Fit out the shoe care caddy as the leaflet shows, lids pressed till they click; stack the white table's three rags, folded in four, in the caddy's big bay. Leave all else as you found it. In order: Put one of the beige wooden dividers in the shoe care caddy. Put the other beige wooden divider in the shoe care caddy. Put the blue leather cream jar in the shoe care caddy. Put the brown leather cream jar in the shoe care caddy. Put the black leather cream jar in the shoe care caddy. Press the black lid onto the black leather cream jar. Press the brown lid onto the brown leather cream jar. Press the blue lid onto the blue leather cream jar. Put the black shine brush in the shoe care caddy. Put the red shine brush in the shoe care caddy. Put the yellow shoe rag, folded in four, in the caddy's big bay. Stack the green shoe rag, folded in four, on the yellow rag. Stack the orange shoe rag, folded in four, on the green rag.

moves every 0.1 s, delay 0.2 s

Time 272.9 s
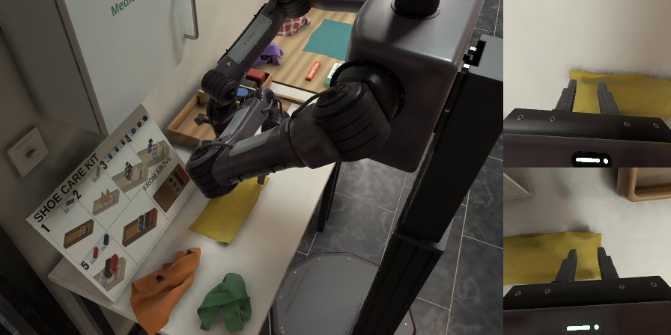C548 R489746472513599494541500591032e528629508 L510746461487599505459499409033e484663394

hold
L501500500
R501500499 L501501500
R501502499 L501502499
R500505499500500500504 L501505500
R499510498 L500509500
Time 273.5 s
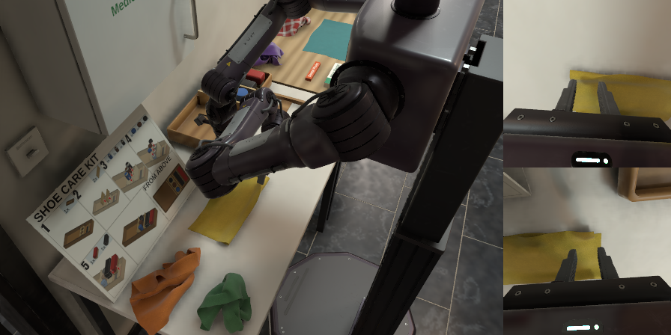C548 R489746472513599494541500591032e528630508 L510746461487599505459499409033e484663394

R499513496 L500512500
R499513496 L499514500
R499510498 L500511500
R500506498 L500506500
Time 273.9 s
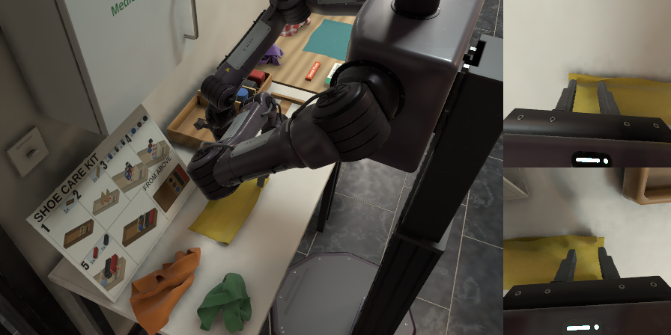C548 R488750471513599494541500591036e527633506 L510750461487599505459499409033e485664394

R501503499 L501502500
hold
R501499500500500500503 L501500500500499500500
R501499500500500500503
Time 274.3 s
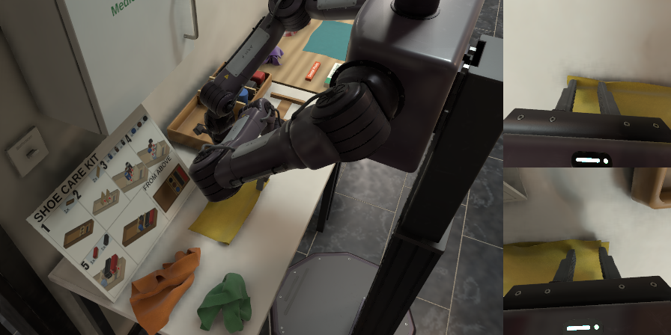C548 R487754470513599494541500591036e527636503 L509754461487599505459499409033e486665393

R501499500500500501503
R501499500500500501503
R501499500500500500495 L501499499
hold
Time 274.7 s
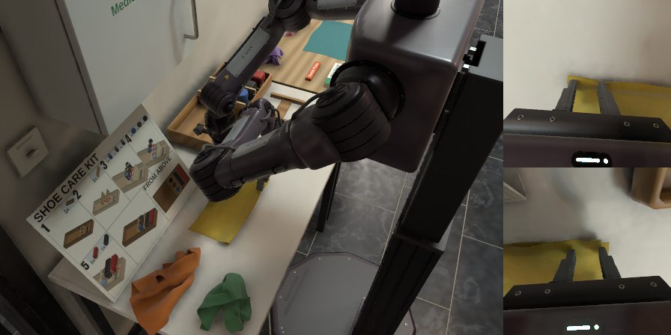C548 R488754470513599494541500591039e527636504 L509754461487599505460499408033e486665394

hold
R501499500500500500506
hold
hold
